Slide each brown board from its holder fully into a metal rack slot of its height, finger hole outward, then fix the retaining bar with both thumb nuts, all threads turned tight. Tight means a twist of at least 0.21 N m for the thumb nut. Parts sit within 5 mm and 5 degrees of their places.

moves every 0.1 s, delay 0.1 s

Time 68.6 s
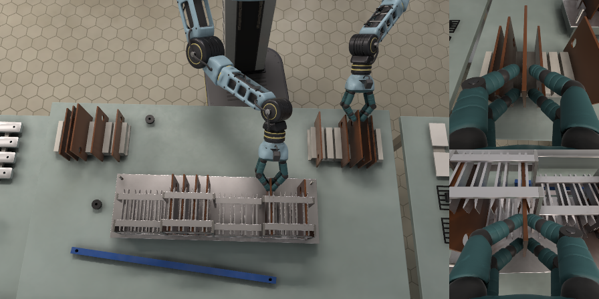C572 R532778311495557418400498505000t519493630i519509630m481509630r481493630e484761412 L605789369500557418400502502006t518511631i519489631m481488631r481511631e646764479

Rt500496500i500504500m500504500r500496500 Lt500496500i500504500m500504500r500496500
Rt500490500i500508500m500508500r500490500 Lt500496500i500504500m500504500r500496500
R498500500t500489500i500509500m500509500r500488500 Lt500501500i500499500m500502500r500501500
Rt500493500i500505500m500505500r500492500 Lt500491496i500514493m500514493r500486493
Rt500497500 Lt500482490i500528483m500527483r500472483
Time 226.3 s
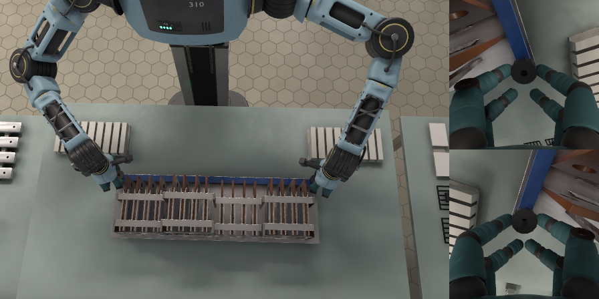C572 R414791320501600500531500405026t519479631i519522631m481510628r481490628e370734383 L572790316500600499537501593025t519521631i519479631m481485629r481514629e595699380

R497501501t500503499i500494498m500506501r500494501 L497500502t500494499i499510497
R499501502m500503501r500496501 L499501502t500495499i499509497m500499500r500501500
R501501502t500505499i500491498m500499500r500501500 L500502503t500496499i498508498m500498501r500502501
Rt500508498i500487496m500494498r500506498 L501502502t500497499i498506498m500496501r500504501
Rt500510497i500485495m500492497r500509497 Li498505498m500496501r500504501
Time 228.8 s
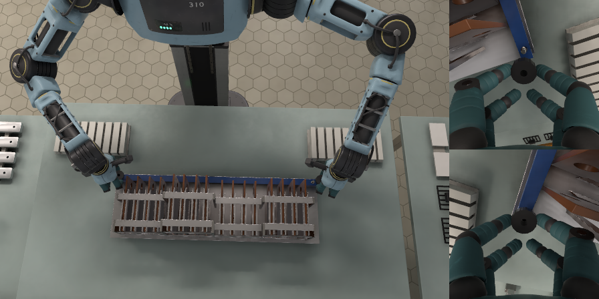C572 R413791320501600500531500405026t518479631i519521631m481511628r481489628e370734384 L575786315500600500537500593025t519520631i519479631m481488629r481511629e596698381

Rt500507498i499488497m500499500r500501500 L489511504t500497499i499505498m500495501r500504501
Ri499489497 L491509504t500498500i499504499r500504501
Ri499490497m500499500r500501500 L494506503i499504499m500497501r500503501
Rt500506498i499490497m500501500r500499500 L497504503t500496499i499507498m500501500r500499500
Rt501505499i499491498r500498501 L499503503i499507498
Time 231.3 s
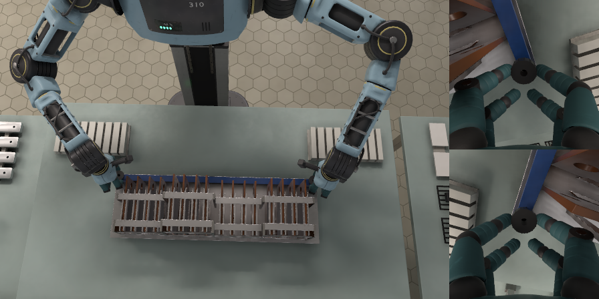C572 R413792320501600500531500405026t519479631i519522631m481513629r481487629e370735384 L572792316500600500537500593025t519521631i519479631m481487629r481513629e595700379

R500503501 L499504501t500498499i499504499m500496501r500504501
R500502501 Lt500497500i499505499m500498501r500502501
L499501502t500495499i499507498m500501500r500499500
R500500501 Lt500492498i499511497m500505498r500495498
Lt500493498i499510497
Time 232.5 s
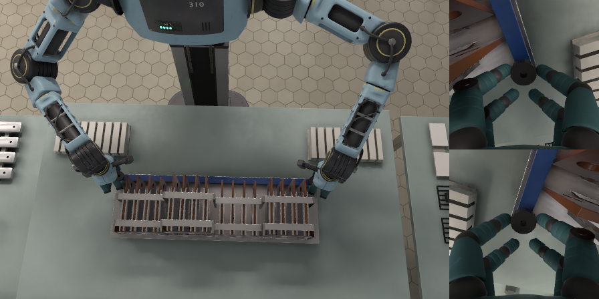C572 R413793320501600500531500405033t519475631i519524632m481516629r481484629e370735384 L572794316500600500537500593032t518524631i519476631m481484629r481516630e595700378

Rt500498500i500503500m500509502r500491502 L500499501t500503499i500497499m500491501r500509501
Rm500507502r500493502 Lt500501500m500493501r500507501
R499500501500502499500m500505501r500495501 L500499501500499501500i500501500r500505501
R500500503501510493500m500503501 L499499502501491507500e500498499
R501500504502519486500 L499499504503482514500
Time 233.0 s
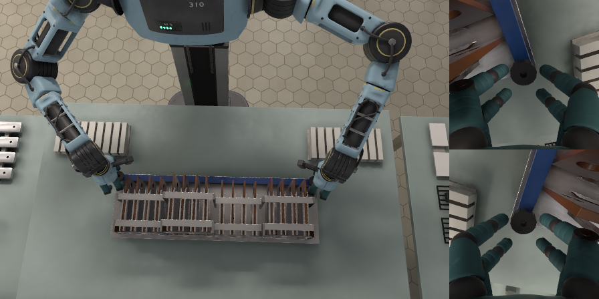C572 R414793320503600500528499404038t519473631i519527632m481525631r481474631e370735384 L572794316498600500534501594037t518527631i519473631m481475631r481526631e595700379

R503501506502526481500 L497498505504474519500
R505502508502527480500 L494498504504473520500
R508502516502520485500 L491498492503479515500
R508500522 L492499482
R501500514 L500500488
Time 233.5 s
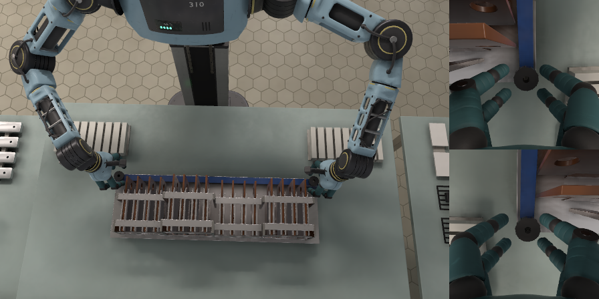C572 R416794324525597499498499400038t519473631i519527632m481526631r481474631e366736392 L569794315476597501504500600038t518528631i519474631m481474631r481526631e595701379

R491499501 L509500500
R486500496i500496499 L515500505t500495499
R485499497 L516500504t500494499
R485500501i500494498 L515500501t500493499
R485500506i500492498 L513499496
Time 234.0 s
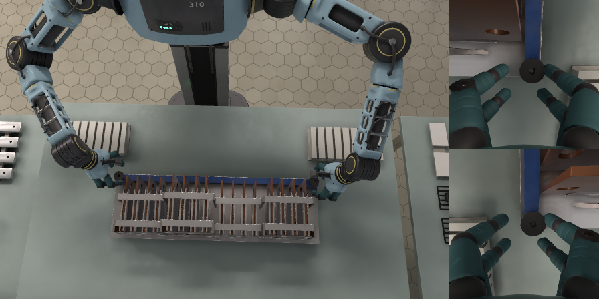C572 R413793324526597499497500400043t519473631i519532632m481527631r481474631e365735394 L574794315474597501503500600040t519530632i519474631m481474631r481526631e595702380

R484500515i500491498 L513499485t500493499
R485499520500500500500i500489498 L513499479t500492498m500499500
R490499503i500486498 L509499497t500491498
R495499479i500482497 L505499523t500491498
R499499462i500484497 L502499543
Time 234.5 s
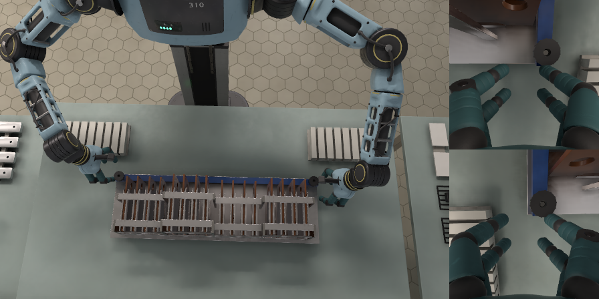C572 R408793325526597499496500400036t519473631i519525631m481527631r481474631e362733396 L578794312475597501503500600033t519523630i519474631m481474631r481526631e595702379

R501498461i500493499 L500499545t500500501
R506498480i500504501 L494499525t500504501
R511499501i500507502 L487499502t500505501
R516499508 L483499491e495499487
R519500506t500505499i500504501 L479499493
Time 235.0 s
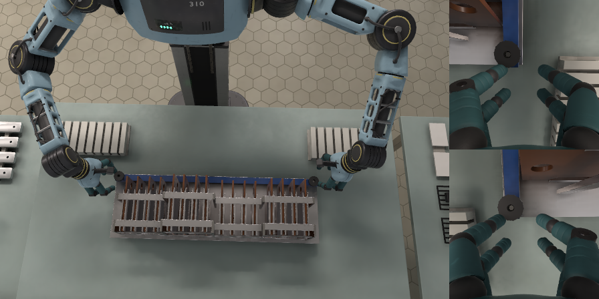C572 R410793318525597499497500400039t518469632i519524631m481527631r481474631e367735390 L576794321475597500502501600040t518526631i519470632m481474631r481526631e598701386

R519501496t500506499 L477499505
R518501491t501507499 L478499513i500506499
R513502500t501508499 L485499504i500508498
R507502514t501510499 L492499488i500512498
R502502527t500508499 L496500475i500514497
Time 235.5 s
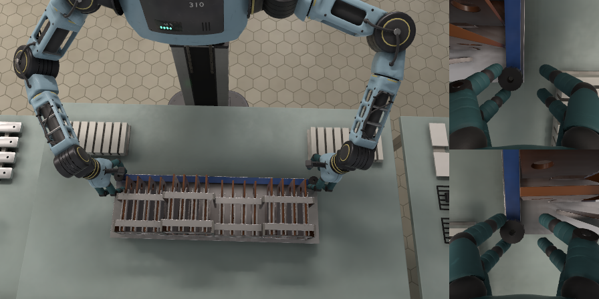C572 R417794318526597499497500400035t519475631i519526631m481527631r481474631e369737389 L569794320475597501503500600040t518526631i519470631m481474631r481526631e597700384

R500501532t500502500 L498500471i500510498
R494501520t499497500 L505500483i500501500
R487501505 L512500499i500496501
R484500497t500497500 L516500505
R484499497i500494499 L516499505t500495499
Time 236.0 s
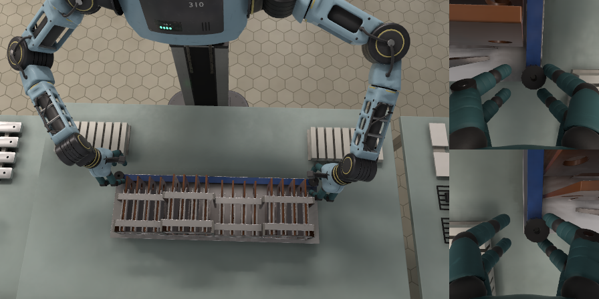C572 R414794324526597498497499400042t518474631i519532632m481527631r481474631e365736394 L572794315474597501503500600039t519530631i519475630m481474631r481526631e595702380

R485500501i500492499 L513499501
R485500505i500491498 L511498497t499495499
R484501515i500490498 L512499487t499495500
R486501521i500489498 L512499481t499494500
R491501503i500488498 L508499498
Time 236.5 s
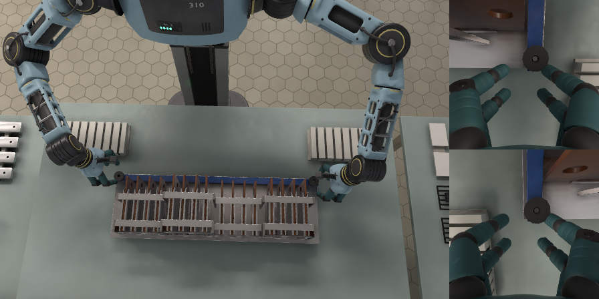C572 R408794327526597498496499400043t519474631i519533632m481527631r481474631e362733397 L577794312474597501503500600039t518529632i519474631m481474631r481526631e594703378

R496500479i500486498 L503498522t500494499
R500499461i500488498 L500498541
R503499459i500496499 L499499543t501500500
R507499479i500504501 L493499523t501503500e507494515
R511500501i500506501 L487499500e498497494
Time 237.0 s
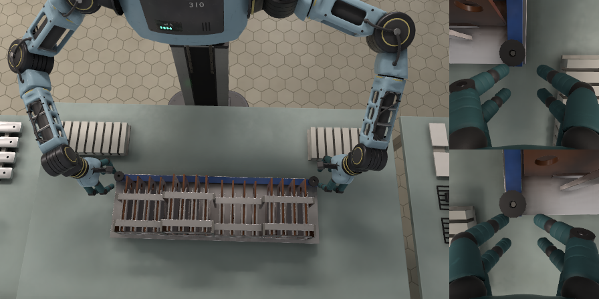C572 R408794316526597500497500400034t519471631i519521630m481527631r481474631e367736389 L578794322475597500503501600036t519524631i519472631m481474631r481526631e599701388

R515500509t500503500i500506501 L483499490i500502500
R518500507t501504500 L480500492t500501500i500503500
R519499497 L478500504i500505500
R519499491t501506500 L479500512i500506500
R514499500t500507499 L485500504i500508499
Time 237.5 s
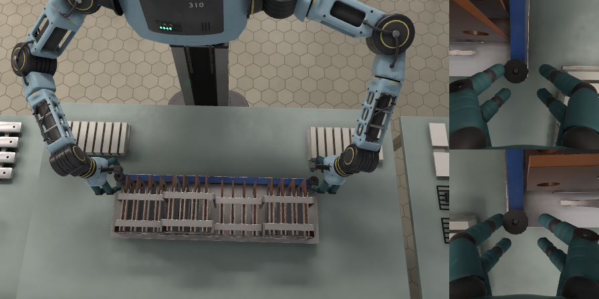C572 R414794318526597499497500400042t519468632i519526631m481527631r481474631e369737388 L571794321475597500503500600043t519526631i519467632m481474631r481526631e598700385

R507499515t500510499 L492500490i500510499
R503500529t500509498 L495500476i500511498
R500501533t500503499 L496499471
R494501520t500498500 L503499483i500499500
R488499503t500496501 L510499498
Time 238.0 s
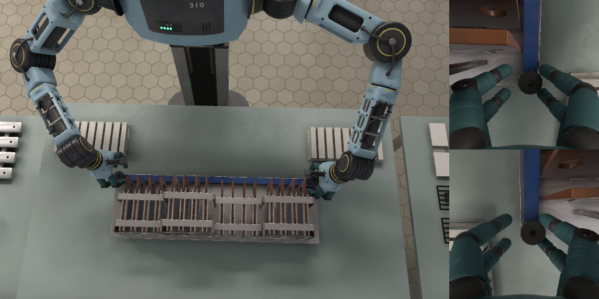C572 R416794325526597498497499400037t519477630i519530631m481527631r481474631e366737394 L569794314474597501503500600034t519527631i519477630m481474631r481526631e594702378

R485499496 L515500506i500496501
R484499497i500493499e496493498 L516500505
R485500501t500499500i500492499 L515500500t499496500
R486500505i500490499 L514499495
R485500515i500489499 L514499486t499495500
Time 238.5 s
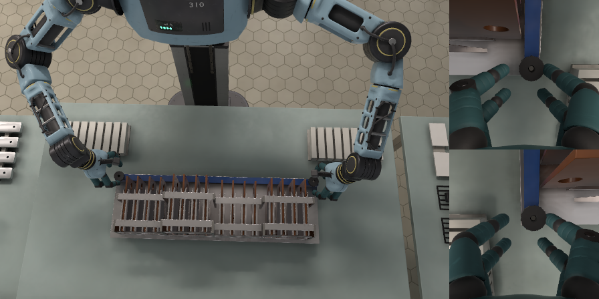C572 R411794324526597499497499400042t519474631i519532632m481527631r481474631e364734395 L574794314474597501503500600040t519530632i519474631m481474631r481526631e595702380

R487500521i500488499 L514498480t499494499
R492500504i500487498 L510499499t499492499
R497500480i500484497 L504500524t500491498
R501500462i500486497 L501500543t501493499
R502500459 L499499545t501499500
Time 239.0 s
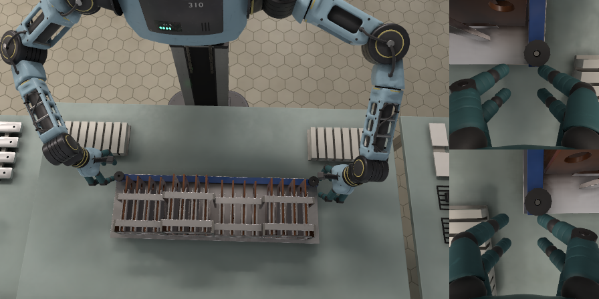C572 R407794322526597499496500400030t519473631i519520630m481527631r481474631e364734394 L578794317475597501503500600033t518523631i519474631m481474631r481526631e596702383

R506500478i500503501 L494498524t501503501
R511500500i500507502 L488498501
R514500509i500508502 L483499491t500503500
R517501507t501504500 L479500492i500505499e495500487
R518500497t501505499i500503500 L478500503i500507499e498498494
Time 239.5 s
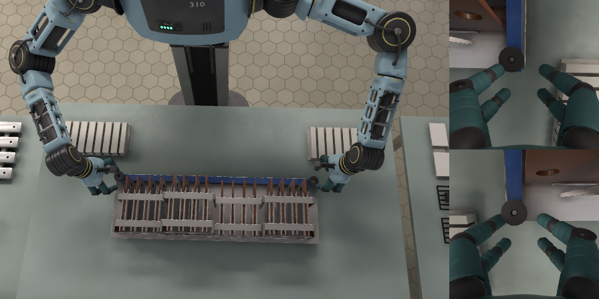C572 R411794319525597499497500400039t518470632i519525631m481527631r481474631e367736390 L574794320475597500502500600042t519526631i519468632m481474631r481526631e598701385

R518499491 L480500509i500509499
R513498500t500507499 L487500501i500510498
R506499512t500509499 L494500488i500512498
R500499515t500508499 L498500485i500513498
Li500509498
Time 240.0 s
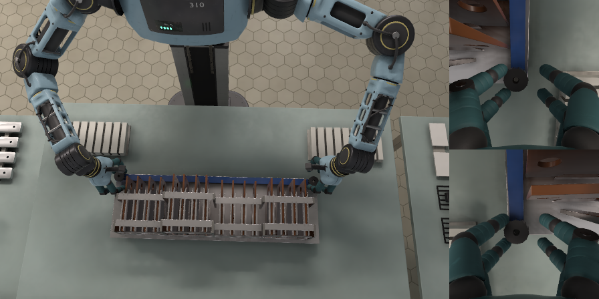C572 R416794320525597499497500400034t519476631i519527631m481527631r481474631e368737390 L570794318475597501503500600034t519527631i519476631m481474631r481526631e596701382

Rt500498500 Li500501500
Rt500496500 Li500496501
R500500502 Li500494501
hold
R501499508 L499500495
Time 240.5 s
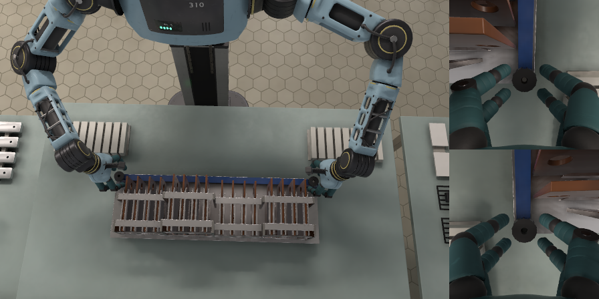C572 R416794321526597499497500400037t519474631i519527631m481527631r481474631e367737391 L570794317475597501503500600036t519527631i519474631m481474631r481526631e596701381

R502497518 L497500485
R499496519 L500500485
R492498508 L506500496
R486499498 L512500505
R484500496i500492499 L514500506499500500500t499494499
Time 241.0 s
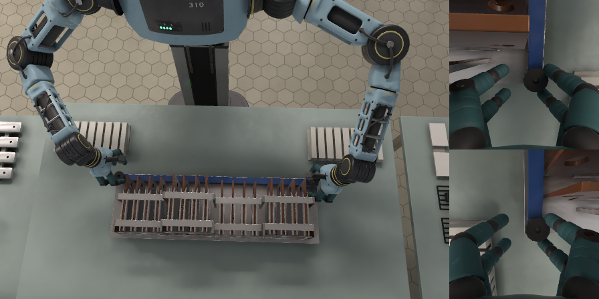C572 R415794325526597499497499400044t519473631i519533632m481527631r481474631e365735394 L570794314474597501503500600041t519531632i519473631m481474631r481526631e595702379

R485499499i500491499 L514499503
R486499502i500489498 L513499499t499493499
R486499510i500489498 L513499491
R487500520i500488498 L513499480t500493499
R490500514i500487498 L511498487t500492499
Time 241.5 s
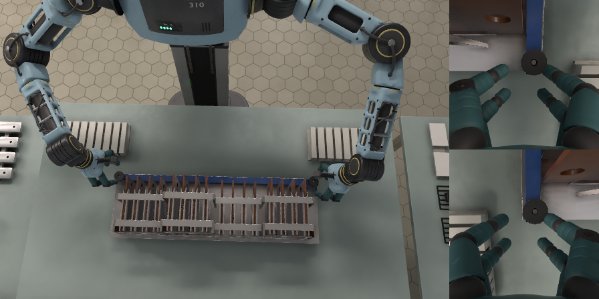C572 R409794326525597498496499400044t519473631i519533632m481527631r481474631e362733397 L576795313474597501504500600041t518531632i519473631m481474631r481526631e594703378

R495499491i500485497 L506498511
R499499469i500484497 L502499534t501491498
R500498458i500489497 L500500546t501495499
R504498468i500498500 L496501536t501500500
R509499491i500506502 L490500512t500504501
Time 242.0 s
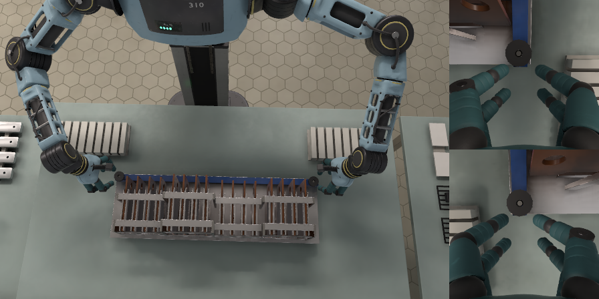C572 R408793317526597499497500400029t519473631i519518629m481527631r481474631e366735390 L578794321475597500503501600033t519521630i519472631m481474631r481526631e598701387

R514500507i500508502 L485500496t500505501e496499489
R517501510t500503500i500507501 L481500492i500505500
R519501502 L479500499i500507500
R519501492t501504500 L479500510t500501500i500508499
R517499495t501505500 L482500508i500510499
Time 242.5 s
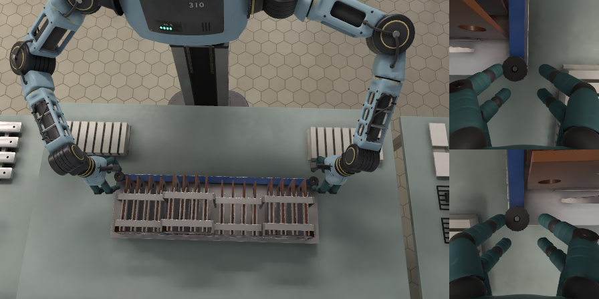C572 R414794318526597499497500400041t518469631i519526631m481527631r481474631e368737389 L571795320475597500503501600043t519526631i519467632m481474631r481526631e598701385

R511500508 L488500495i500512499
R505500522t500508499 L493500480i500514498
R503500531 L496499470i500511498
R499499525t500499500 L501498475i500502499
R491500509 L508498491i500496500
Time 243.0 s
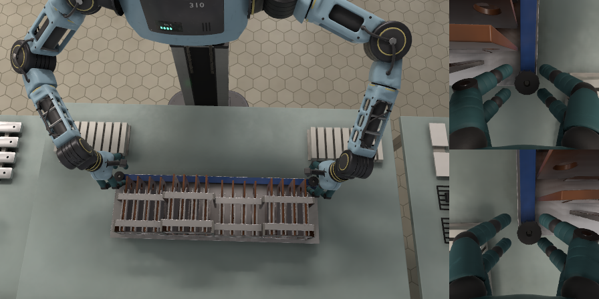C572 R417794325525597498497499400035t519476631i519527631m481528631r481474631e366736393 L569795314474597501503500600032t519527631i519479630m481474631r481527631e594702378

R486501497t500497500i500499500 L514499503i500495501
R484501495 L516500506i500496501
R484501499i500494499 L516500503
R486501503i500493499 L515499499t499494499
R485500510i500491499 L513499491t499494499
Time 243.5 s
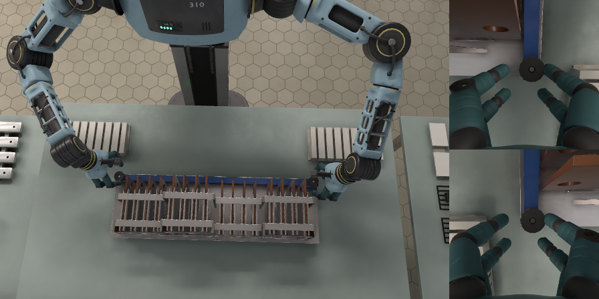C572 R412794324526597499497499400042t519473631i519532632m481527631r481474631e364735394 L574795315474597501503500600040t519530631i519474631m481474631r481527631e595702380

R484500521i500490499 L512498480t499493499
R486499514i500489499 L509498487t499493499
R492501490i500486498 L504499511t500491499
R497500467i500484497 L500499535
R500499456i500491498 L499499547t501495499
